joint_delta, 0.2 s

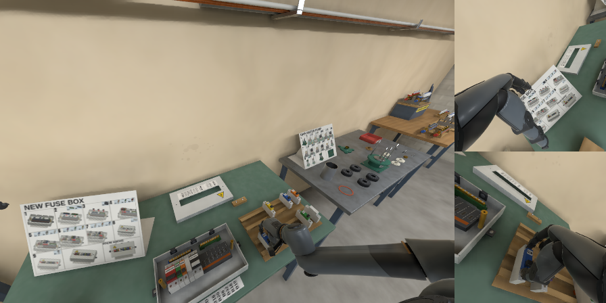R joints 11 82 -68 122 -7 -39 91, 417 -273 922, 0 0 -100, 100 8 0, 23, tips 15 20 123, 26 74 125, 6 44 70, -13 40 62. L joints -21 73 49 122 91 -84 2, 430 465 1302, 0 0 -100, -97 26 0, 96, tips 17 13 122, 29 -106 123, 6 -107 125, -18 -107 121. Torso joints 832. Base. Head -14 34. Camera 136 -22 1605, 80 -20 -56, -25 -97 0

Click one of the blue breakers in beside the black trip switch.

R525535486534517494507485t504521495i498479495m500500498r500500497 L500500501499501499499500t500500500i500500500m500500500 B500500500 E500500
